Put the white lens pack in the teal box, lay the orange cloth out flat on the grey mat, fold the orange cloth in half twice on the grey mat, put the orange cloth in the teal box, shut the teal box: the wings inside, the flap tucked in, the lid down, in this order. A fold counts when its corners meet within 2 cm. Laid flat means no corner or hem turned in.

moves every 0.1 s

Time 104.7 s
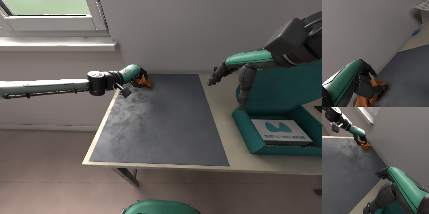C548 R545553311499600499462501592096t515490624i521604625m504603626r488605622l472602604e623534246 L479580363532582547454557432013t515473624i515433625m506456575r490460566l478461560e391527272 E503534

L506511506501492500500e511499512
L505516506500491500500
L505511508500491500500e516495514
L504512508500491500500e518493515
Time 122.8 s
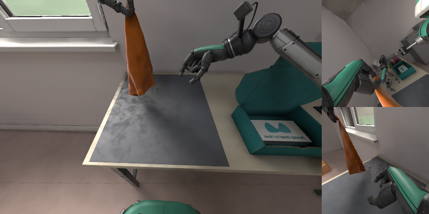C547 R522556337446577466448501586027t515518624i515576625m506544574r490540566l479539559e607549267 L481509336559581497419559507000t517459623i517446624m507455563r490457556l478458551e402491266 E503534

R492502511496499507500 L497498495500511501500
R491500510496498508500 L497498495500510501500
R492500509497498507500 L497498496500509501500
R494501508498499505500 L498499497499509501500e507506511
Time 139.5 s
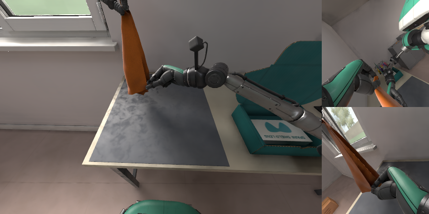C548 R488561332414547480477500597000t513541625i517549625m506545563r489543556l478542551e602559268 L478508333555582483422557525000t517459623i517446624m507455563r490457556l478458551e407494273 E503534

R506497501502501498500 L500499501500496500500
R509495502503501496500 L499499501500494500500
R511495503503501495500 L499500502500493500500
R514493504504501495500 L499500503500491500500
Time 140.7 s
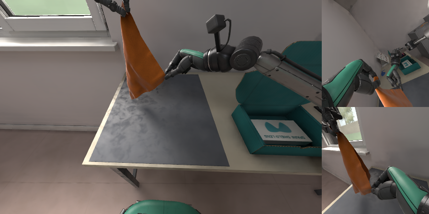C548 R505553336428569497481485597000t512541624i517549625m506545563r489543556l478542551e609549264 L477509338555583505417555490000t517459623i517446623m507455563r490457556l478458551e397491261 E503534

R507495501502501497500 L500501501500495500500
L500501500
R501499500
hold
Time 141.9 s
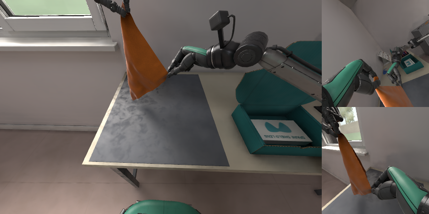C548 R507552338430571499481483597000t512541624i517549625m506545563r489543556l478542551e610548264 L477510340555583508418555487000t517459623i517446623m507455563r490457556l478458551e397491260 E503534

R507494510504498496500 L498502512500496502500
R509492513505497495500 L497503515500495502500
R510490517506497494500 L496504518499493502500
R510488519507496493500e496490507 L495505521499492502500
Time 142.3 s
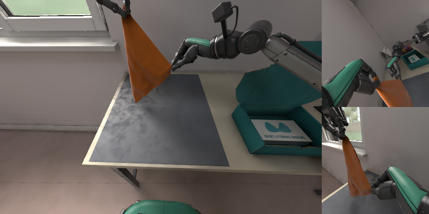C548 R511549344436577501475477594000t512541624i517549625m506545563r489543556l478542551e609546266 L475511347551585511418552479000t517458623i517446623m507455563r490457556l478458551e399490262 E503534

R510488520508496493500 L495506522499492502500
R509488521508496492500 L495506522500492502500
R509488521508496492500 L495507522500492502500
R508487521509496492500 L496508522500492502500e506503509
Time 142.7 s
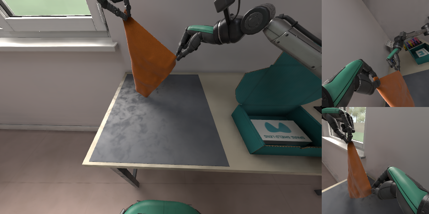C548 R516544354445583507466470589000t512541624i517549625m506545563r489543556l478542551e606543270 L473515357547587516419550469000t517458623i517446623m507455563r490457556l478458551e403490265 E503534

R507488521509496492500 L497509522500493502500
R506487522509496492500 L496510522500493502500e505507511
R505487522509496492500 L496510521499492502500
R504487522508496492500 L495511520499492502500e504506509
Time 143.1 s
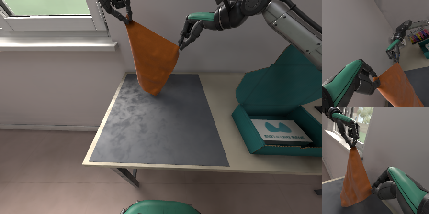C548 R518538364454588515456463582000t513541624i517549625m506545563r489543556l478542551e600539275 L471519367542588520422547459000t517458623i517446624m507455563r490457556l478458551e405492270 E503534

R503486521509496492500 L495511519500493502500e503508509
R502487521509496492500 L494511520500493502500e503509509
R500489521509496492500 L494512521500492503500e504509510
R498490521509496492500 L494511521500493502500i506529484
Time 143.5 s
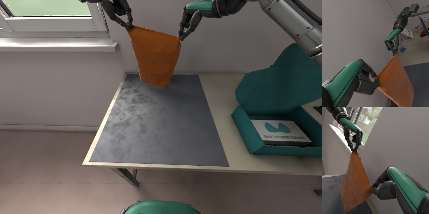C547 R519534374464590524446459573000t513541624i517549625m506545563r489543556l478542551e593535280 L469525376537590523425544451000t517458623i516446624m507455563r490457556l478458551e407496275 E503534

R498491519508496492500 L495511518500494502500
R498490516507497494500 L495509515500494502500e504508508
R498492511505498496500 L496506511500496501500
R499495508503498497500 L497505508500497500500t503470484
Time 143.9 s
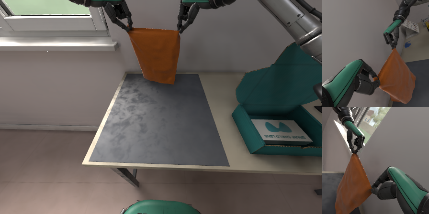C548 R518530380470591530439458567000t513542624i517549625m506545563r489543556l478542551e587531284 L467529382534591525428542445000t517459623i517446624m507455563r490457556l478458551e410499278 E503534

R500496504502499498500
hold
hold
Li506530483
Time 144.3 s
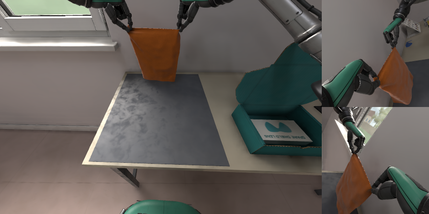C548 R518529381471591531438458566000t513542624i517549625m506545563r489543556l478542551e585531285 L467529383534591526428542445000t517458623i517446624m507455563r490457556l478458551e410499279 E503534

hold
R500500500
Lt503469484
hold
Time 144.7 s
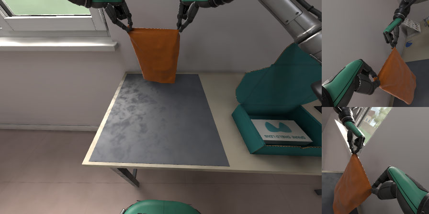C548 R518529381471591531438458566000t513542624i517549625m506545563r489543556l478542551e585531285 L467529383534591526428542445000t517458623i517446624m507455563r490457556l478458551e410499279 E503534

hold
Lt503469483
Li506531482
hold
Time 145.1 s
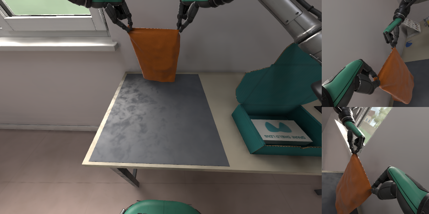C548 R518529381471591531438458566000t513542624i517549625m506545563r489543556l478542551e585531285 L467529383534591526428542445000t517458623i517445624m507455563r490457556l478458551e410499278 E503534

hold
hold
hold
hold
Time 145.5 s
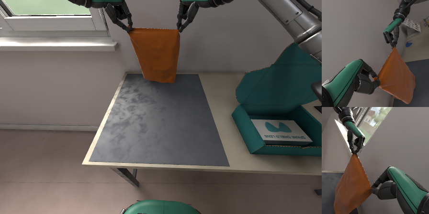C548 R518529381471591531438458566000t513542624i517549625m506545563r489543556l478542551e585531285 L467529383534591526428542445000t517458623i517445624m507455563r490457556l478458551e410499279 E503534

hold
hold
hold
hold
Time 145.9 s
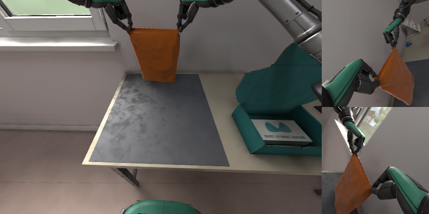C548 R518529381471591531438458566000t513542624i517549625m506545563r489543556l478542551e585531285 L467529383534591526428542445000t517458623i517445624m507455563r490457556l478458551e410499279 E503534

hold
hold
hold
hold
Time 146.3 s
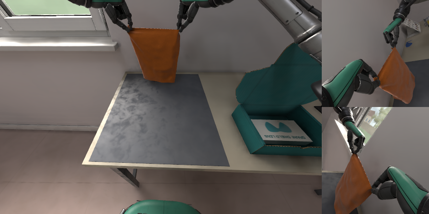C548 R518529381471591531438458566000t513542624i517549625m506545563r489543556l478542551e585531285 L467529383534591526428542445000t517458623i517445624m507455563r490457556l478458551e410499279 E503534

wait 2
L500499500499499499500
L500499500497499498500
L499499500494499496500
L499500501492498495500
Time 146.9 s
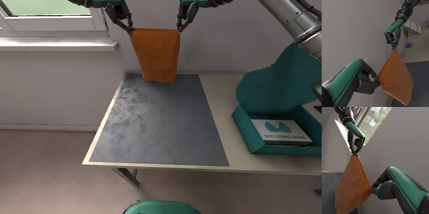C548 R518529381471591531438458566000t513542624i517549625m506545563r489543556l478542551e585531285 L467529383536591522430542442000t517458623i517445624m507455563r490457556l478458551e411499279 E503534

L499500501491497493500
L499500501490497492500
L498499501489498492500
L498499501489497492500e502512508
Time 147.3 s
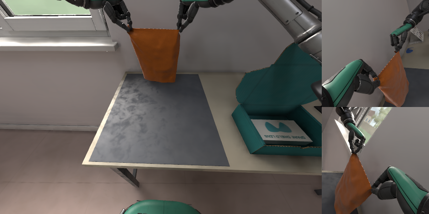C548 R518529381471591531438458566000t513542624i517549625m506545563r489543556l478542551e585531285 L467529383546588510437540433000t517458623i517445624m507455563r490457556l478458551e413502282 E503534

L499500501489497491500
L498500501489497491500e501515508
L500500501489497492500e501517508
L499500502489497492500
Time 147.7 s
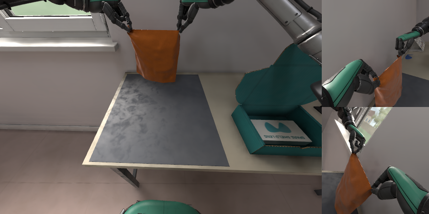C548 R518530381471591531438458566000t513542624i517549625m506545563r489543556l478542551e585531285 L467529383557582497445535424000t517458623i517446624m507455563r490457556l478458551e413509285 E503534

Re500500501 L499500501490497491500e503518507
L500500500490498491500e501523508
L498501500490498492500e502523507
L499501500492498494500e502518505
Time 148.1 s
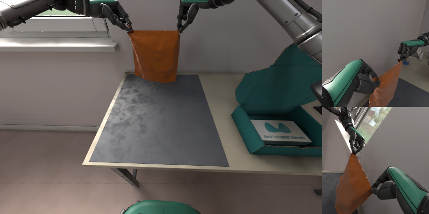C547 R518530381471591531438458566000t513542624i517549625m506545563r489543556l478542551e586531285 L467529383567573487452529417000t517458623i517446624m507455563r490457556l478458551e415517288 E503534

L500502500494498496500
L500499500496498497500
L500499499498499498500
hold
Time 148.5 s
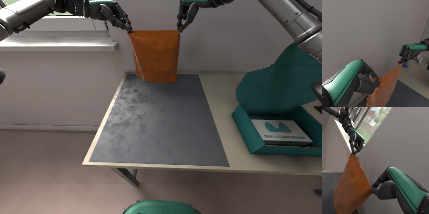C548 R518530381471591531438458566000t513542624i517549625m506545563r489543556l478542551e585531285 L466529383571569484456526414000t517458623i517446624m507455563r490457556l478458551e414520289 E503534

hold
hold
hold
hold
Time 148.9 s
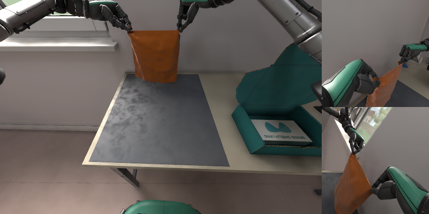C548 R518530381471591531438458566000t513542624i517549625m506545563r489543556l478542551e585531285 L466529383571569484456526414000t517458623i517446624m507455563r490457556l478458551e414520289 E503534

hold
hold
hold
R501503498 L500502498
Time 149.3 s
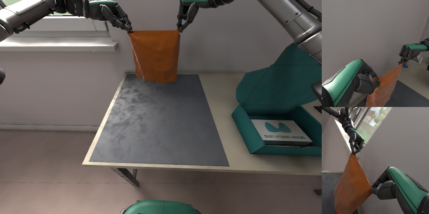C548 R518530381471591531438458566000t513542624i517549625m506545563r489543556l478542551e585531285 L466529383571569484456526414000t517458623i517446624m507455563r490457556l478458551e414520289 E503534

R501506496 L501505497500501500500
R500510494 L500510495
R500513492 L501513493e488499494
R500516489 L500516491
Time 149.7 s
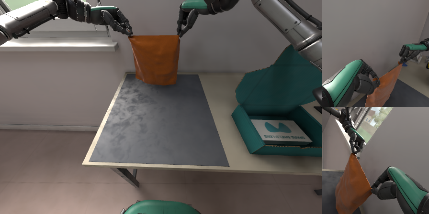C547 R519534379471591531438458566000t513542624i517549625m506545563r489543556l478542551e589534283 L467534381571569484455526414000t517458623i517446624m507455563r490457556l478458551e411521287 E503534

R500517486 L499516488e482499490
R500518485 L499519486499500500500
R499515484 L499516485e481497487
R498513483e515506491 L499514482
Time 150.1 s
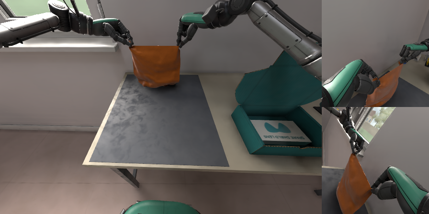C548 R518541372471591531438457566000t513542624i517549625m506545563r489543556l478542551e595539279 L467541375571568483455526414000t517458623i517446624m507455563r490457556l478458551e403520282 E503534

R499513482 L499512481e482495484
R500510480 L499510480
R500513478 L499513480e486495486
R500513480 L500514481
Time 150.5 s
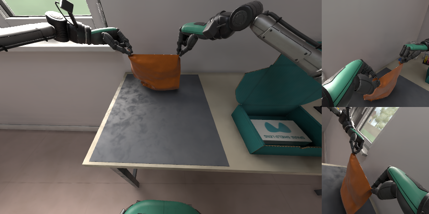C547 R518547364471590531438457566000t513542624i517549625m506545563r489543556l478542551e601541275 L466547367571568484456526414000t517458623i517446624m507455563r490457556l478458551e395519276 E503534

R500513482 L500512481501501500500e488494487
R500515483 L499514481501501501500
R501515483500500500500 L498514482502501501500e490496488
R500514483 L499514483502501501500
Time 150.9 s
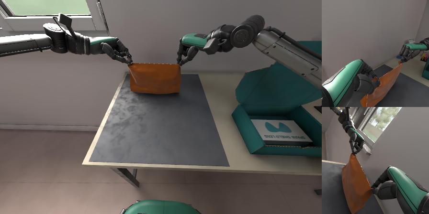C547 R518554357471590531439457566000t513542624i517549625m506545563r489543556l478542551e606544269 L466554359570569484454527415000t517458623i517446624m507455563r490457556l478458551e390517270 E503534

R499514482e504501494 L499513482502501502500e492496489
R499518482 L499517483502501502500
R499516484 L499514485502501501500
R498515484 L499515485502501502500
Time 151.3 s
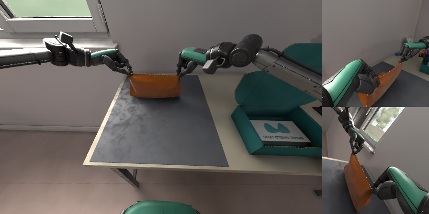C547 R518561349471590532439457566000t513542624i517549625m506545563r489543556l478542551e610546265 L466561352569571486453529417000t517458623i517446624m507455563r490457556l478458551e386518265 E503534

R498515483 L499514484502501502500
R499515483 L499514484502501501500
R499515483501500500500 L499514483502501501500
R498515484 L499515484502501502500
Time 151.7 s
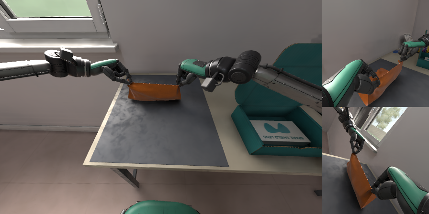C547 R517568342471590532439457566000t513542624i517549625m506545563r489543556l478542551e613549260 L465567345567573487451530418000t517458623i517446624m507455563r490457556l478458551e383520261 E503534

R498514483 L500515484502501502500
R499514483 L499515483503501502500
R500515483500499501500 L499514482504501502500
R500515484 L500515482505501503500
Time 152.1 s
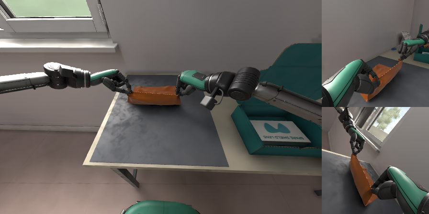C547 R517574335470590532439456566000t513542624i517549625m506545563r489543556l478542551e616551255 L465574338564576490449533420000t517458623i517446624m507455563r490457556l478458551e380523256 E503534

R499516484 L500516483505502504500
R499516484500500500500 L500515483506503504500
R500516484501500501500 L500514483506502504500
R500515483 L500514482506502504500
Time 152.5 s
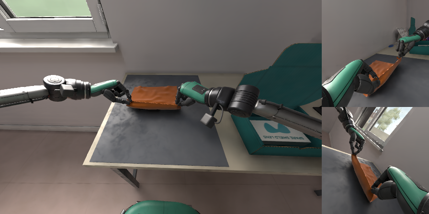C547 R517581328469589533439455565000t513542624i517549625m506545563r489543556l478542551e618554250 L465581331560580495445536425000t517458623i517446624m507455563r490457556l478458551e377526251 E503534

R500515483 L501514481507502504500
R500514483 L500513481507502504500
R500514483500500500500 L499513481506502504500
R500512482501500501500 L499513480505502504500
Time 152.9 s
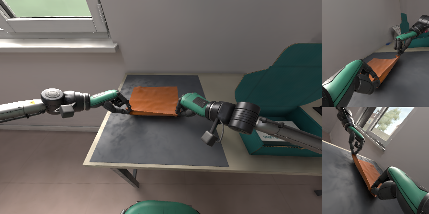C547 R516588321469589534439454565000t513542624i517549625m506545563r489543556l478542551e619556245 L465587323555584501441540430000t517458623i517446624m507455563r490457556l478458551e375529244 E503534

R499510481 L499512480505502504500
R499508483 L500509482504502503500e496512484
R500506485 L500506486503501502500
R501505489 L500505489502501502500
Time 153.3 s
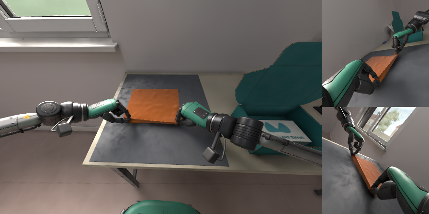C547 R516591313468588534440453565000t513542624i517549625m506545563r489543556l478542551e621557240 L465591315551586506437541434000t517458623i517446624m507455563r490457556l478458551e373533237 E503534

R500503492 L500502492
hold
hold
hold
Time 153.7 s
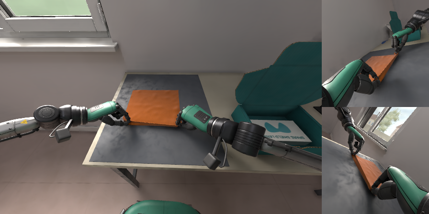C547 R516592311468588534440453565000t513542624i517549625m506545563r489543556l478542551e621557238 L465592313550586506436541435000t517458623i517446624m507455563r490457556l478458551e373534235 E503534

hold
L500500499501500500500
Rt507533483i507470482m500500501r500500501l500500501 Lt502473486i505527485m500500501
Rt504514493i502488493m500499505r500500503l501498502 Lt500489494i502512494m500501505r500501502l500500502
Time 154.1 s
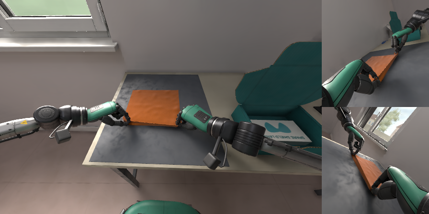C547 R516592311468588534440453565000t513542624i517549625m506545563r489543556l478542551e621557238 L465592313550586507436542435000t517458623i517446624m507455563r490457556l478458551e373535235 E503534

Rt503492500i499510500m500499509r501498508l501499504 Lt498508500i499494500m500501510r500502507l501503505
Rt502483500i498519501m500501508r500499506l501498504 Lt498515501i498487501m500500507r500502509l501504506
Rt503483500i498520500m500501504l500499503 L500499500t498517502i498485502m500500503l501502506
Rt501488500i499513500m500500502r500500502 Lt499512502i499490502m500500502r500500504
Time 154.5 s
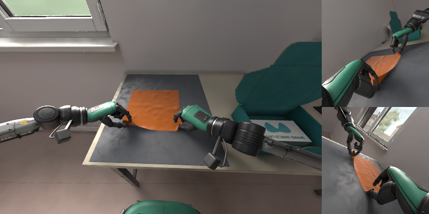C547 R516592311468588534440453565011t515529624i515565625m506545572r490541563l479540556e621557238 L465592313550586507436542435010t515471624i515435625m507456571r490460564l479462557e373535235 E503534

Rt501497500i500503500r500500502l500500502 Lt500504500i500497500m500500502
Rm500500501r500500502 Ll500500501
Rt500501500m500500501r500500502 Lt500499500m500500502
Rt500501500l500500502
Rm500499501r500499501 L500500500
Rm500499501
hold
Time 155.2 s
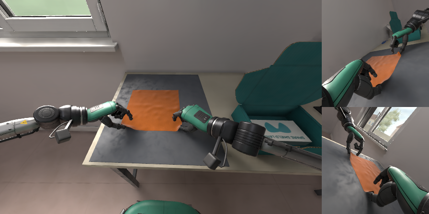C547 R516592311468588534440453565015t515526624i515568625m506543574r490540566l478540559e621557238 L465592313550586507436542435015t515474624i515432625m507456574r490460566l479461559e373534235 E503534

Rl501499501
hold
Le500497502
hold
Le500501500
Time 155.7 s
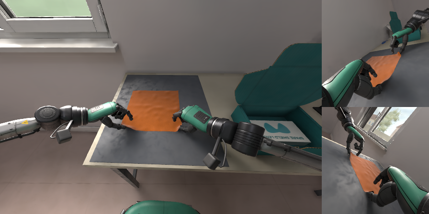C547 R516592311468588534440453565015t515526624i515568625m506543574r490540566l479539560e621557239 L465592313550586507436542435015t515474624i515432625m507456574r490460566l479461559e373534236 E503534

R501501499 L499500499e499505497
R501500498499500499500 L498500498e499509493
R502499495e503493500 L498499495e500484501
R504499493498499498500 L496499493
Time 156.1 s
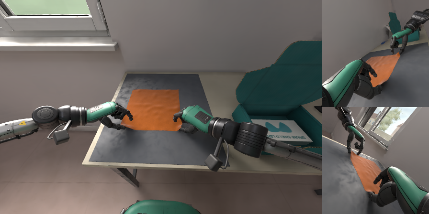C548 R517592309469589533439455565015t515526624i515568625m506543574r490540566l479539560e622556238 L466591312551586506436543436015t515474624i515432625m507456574r490460566l479461559e373535234 E503534

R505498493497499497500 L490499491
R505499492495499496500 L483502490
R504496492495499495500 L480498490500497503500
R504493493495499495500 L481494490500496504500
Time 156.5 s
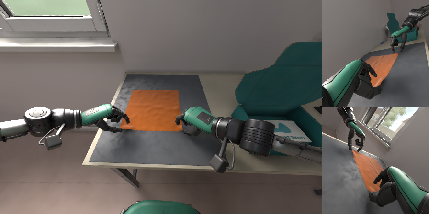C548 R519591306475593526435463567015t515526624i515568625m506543574r490540566l479539560e623552238 L461591308548587507436541435015t515474624i515432625m507456574r490460566l479461559e373525234 E503534

R504491493494498494500 L488492491500497505500
R505490494494498494500 L494491491500498505500
R504489495494499494500 L495489493501498505500
R503488497494499495500 L495488496501499506500
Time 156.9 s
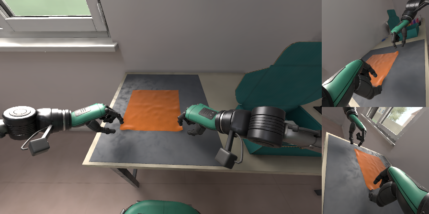C547 R521587303482597518431475568015t515526624i515568625m506543574r490540566l479539560e623548240 L458586305541590510435537434015t515474624i515432625m507456574r490460566l479461559e374514229 E503534

R501487499495499495500 L496488497500499506500
R500488500496499496500 L497488498499499505500
R500488500497499497500 L498487500500499505500
R500488501498500498500 L499487500500499506500
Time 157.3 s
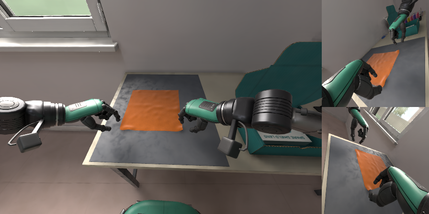C547 R522582303487598512429483568015t515526624i515568625m506543574r490540566l479539560e622547244 L456581304533594510433531432015t515474624i515432625m507456574r490460566l479461559e378503228 E503534

R499487501498500498500 L499487500499499506500
R499487501498500498500 L499486500499499506500
R498487502498500498500 L500486500500499506500
R499489502498500498500 L500488500500499505500
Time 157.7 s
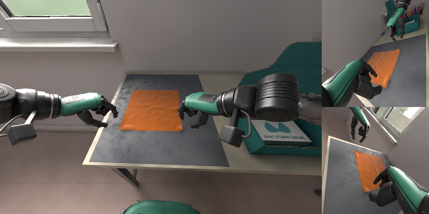C547 R521576303490599509429487569015t515526624i515568625m506543574r490540566l479539560e621546248 L456575305524596510432524431015t515474624i515432625m507456574r490460566l479461559e385491227 E503534

R500491502498500498500 L500491500499499504500
R500493502 L501493500
R501495502499500499500 L501495500500500501500
L500498500500500501500
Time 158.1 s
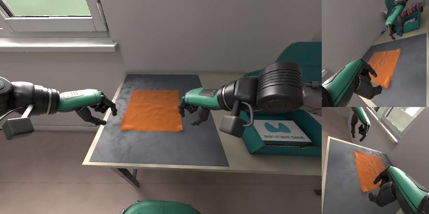C547 R522574304492599507429490569015t515526624i515568625m506543574r490540566l479539560e620546251 L456573305521597509431521430015t515474624i515432625m507456574r490460566l479461559e389486227 E503534

L500499500
hold
hold
L500499501501500500500
L502497504502499498500
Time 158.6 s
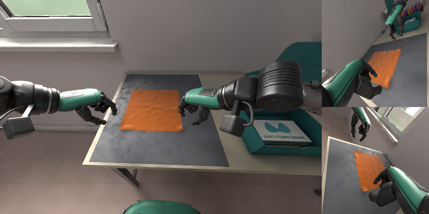C547 R522574304492599507429490569015t515526624i515568625m506543574r490540566l479539560e620546251 L456573305521597510432522430015t515474624i515432625m507456574r490460566l479461559e389485227 E503534

L505494509505497496500
L506489517509495494500
L507484523512492492500
L506481528513489491500e483527503
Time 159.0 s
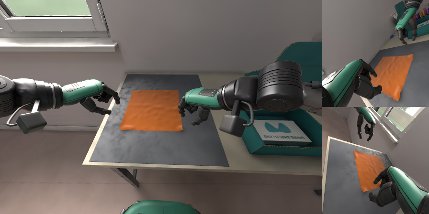C547 R522574304492599507429490569015t515526624i515568625m506543574r490540566l479539560e620546251 L459567314529592526441538429015t515474624i515432625m507456574r490460566l479461559e384491227 E503534

L502481531512486490500
L496484531510482492500e480541505
L491488528507480494500e480548506
L488497521502480496500e483552508
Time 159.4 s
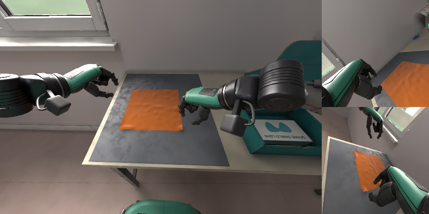C548 R522573304492599507429490569015t515526624i515568625m506543574r490540566l479539560e620546251 L457560327529585545467553422015t515474624i515432625m507456574r490460566l479461559e376507230 E503534

L488506513496482498500e487554509
L491515504490485500500e492555511
L497522495485490502500
L503525485481496504500
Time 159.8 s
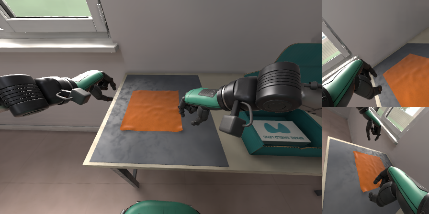C547 R522574304492599507429490569015t515526624i515568625m506543574r490540566l479539560e620546251 L454569328521592534482537409015t515474624i515432625m507456574r490460566l479461559e373531234 E503534

L508526477479502504500
L513521474480506504500e507539512
L514517472483509503500e509537512
Re500500501 L514512473485511502500e509531509
